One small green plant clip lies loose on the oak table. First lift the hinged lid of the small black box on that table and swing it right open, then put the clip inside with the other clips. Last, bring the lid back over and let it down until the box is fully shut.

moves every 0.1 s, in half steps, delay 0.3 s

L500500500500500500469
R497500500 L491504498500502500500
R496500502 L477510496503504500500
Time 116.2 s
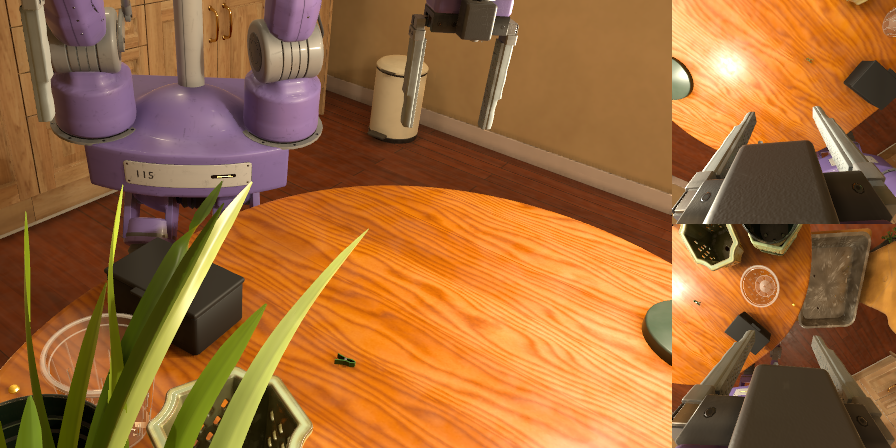C532 R430561385501600500401501488080e411532477 L538570420500600500401500488080e497513515

R492498501 L454520492504510498500
R489498501 L430534490506516500500
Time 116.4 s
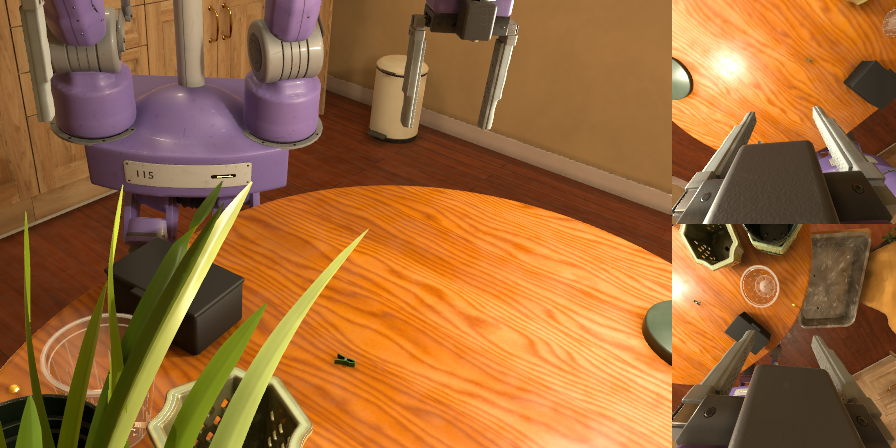C532 R430561385501600500401501488080e411532477 L538570420500600500401500488080e497513515

R483498501 L413542489508518499500
R478500505 L407544486510518498500
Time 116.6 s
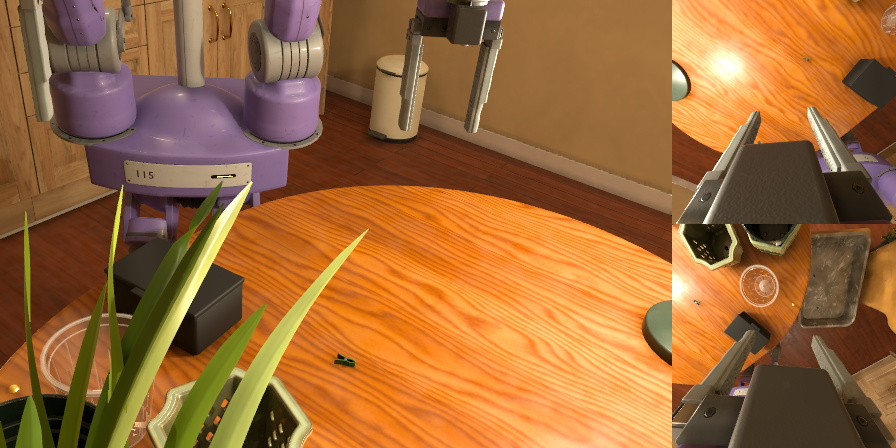C532 R429561385501600500401501488080e411531478 L535572420500600501400500491059e497513515

R475500505 L405544485507520498500
R472498505 L407546486508520499500
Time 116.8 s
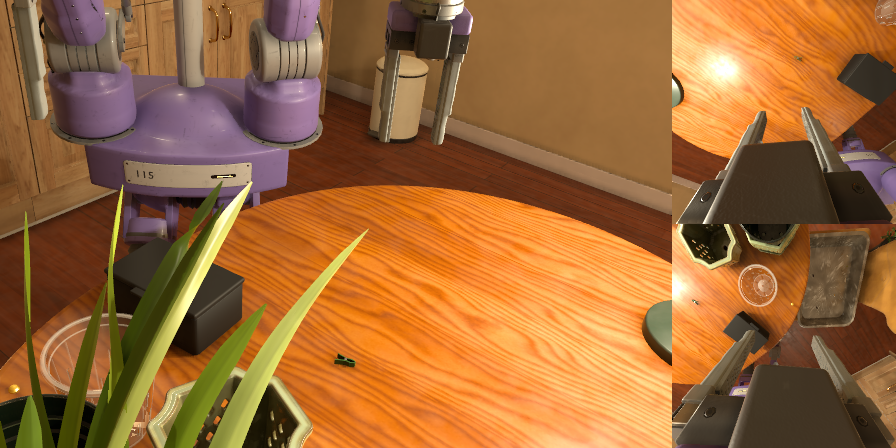C532 R428561385501600500401501488080e410531478 L526576419501600503400501497049e495513516

R468500504 L410546489508520499500
R465502504 L413544489508520499500
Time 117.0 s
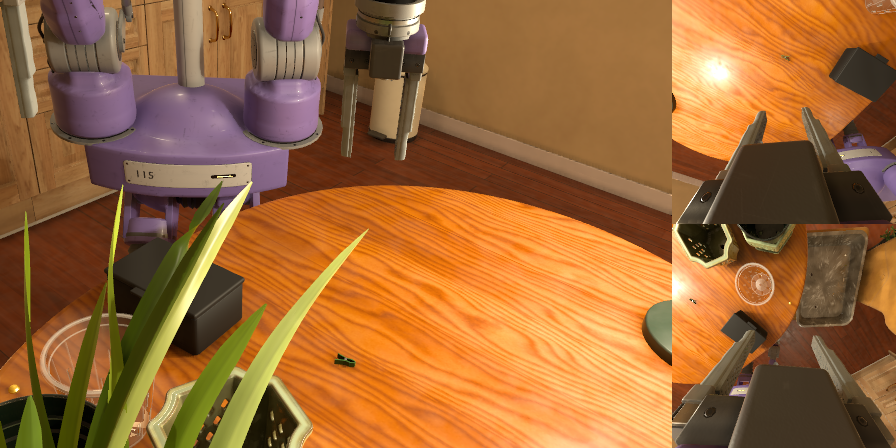C532 R425561385501600500401501488080e409530479 L516581417502600506400502504049e493513515

R465500507 L411544488508520499500
R465500507 L409546486508520499500
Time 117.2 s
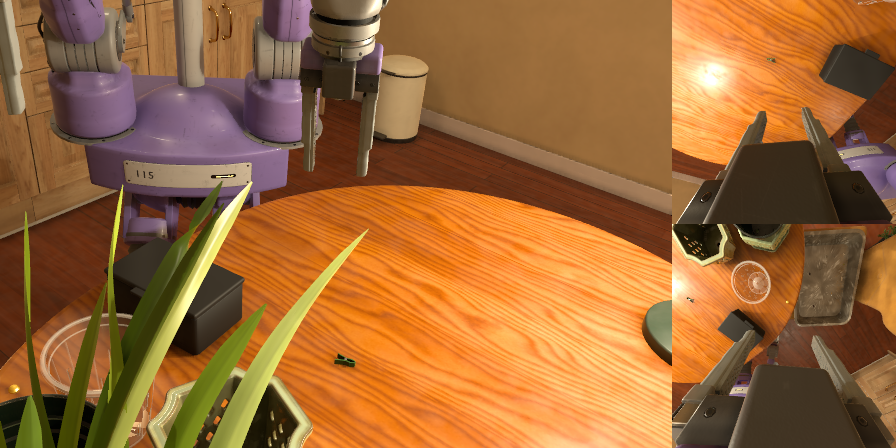C532 R422560386501600500401501488080e408528481 L506586416504599509401502512049e492514513

R466500506 L408548485508520499500
R466498506 L408550482508520499500
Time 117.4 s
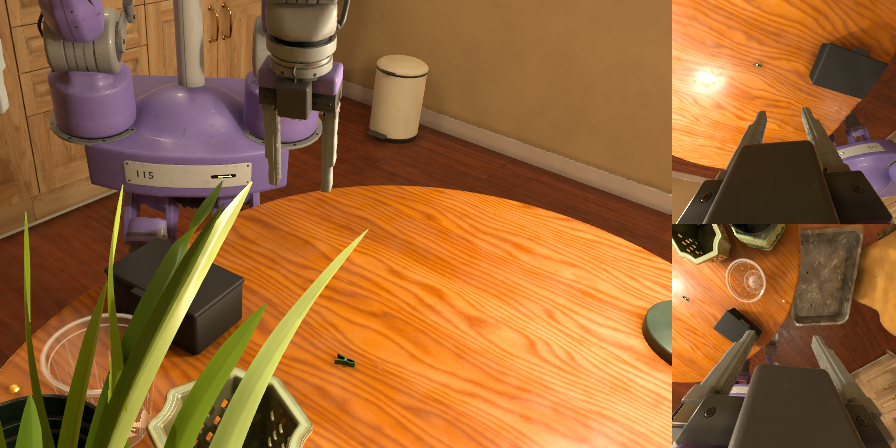C532 R418561387501600500401501488080e406526482 L496591415505599512402503520049e490515511

R465498504 L408548482508520499500
R466500503 L409544483508520499500
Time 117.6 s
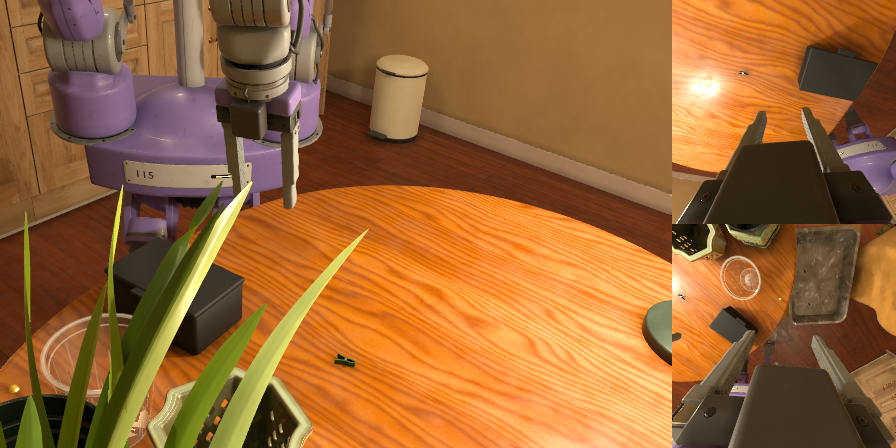C532 R414561387501600500401501488080e405525484 L486596413507599515404503528049e488516507

R469502503 L414546484508520499500
R473502504 L415548489508520499500
